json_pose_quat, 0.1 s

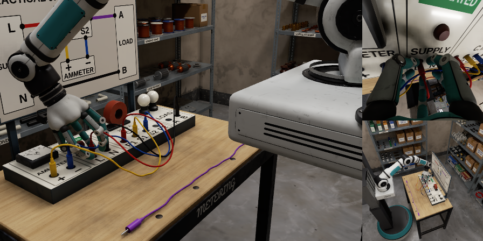R 585 172 864, -34 -36 -87, -57 -66 49, 39, tips 0 -24 146, 26 -8 146, 18 26 147, -16 22 147, -26 -9 147. Base. Camera -137 677 1267, 61 -71 -36, -76 -65 -1
{"arm": {"position": [0.585, 0.172, 0.864], "rotation": [0.237, 0.905, -0.341, -0.098], "gripper": 0.039, "thumb": [0.000, -0.024, 0.146], "index": [0.026, -0.008, 0.146], "middle": [0.018, 0.026, 0.147], "ring": [-0.016, 0.022, 0.147], "little": [-0.026, -0.009, 0.147]}, "base": [0.000, 0.000, 0.000]}

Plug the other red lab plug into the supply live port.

{"arm": {"rotation": [0.237, 0.905, -0.339, -0.098], "gripper": 0.049, "thumb": [0.000, -0.038, 0.150], "index": [0.026, -0.008, 0.147], "middle": [0.021, 0.025, 0.148], "ring": [-0.015, 0.021, 0.146], "little": [-0.025, -0.008, 0.147]}}
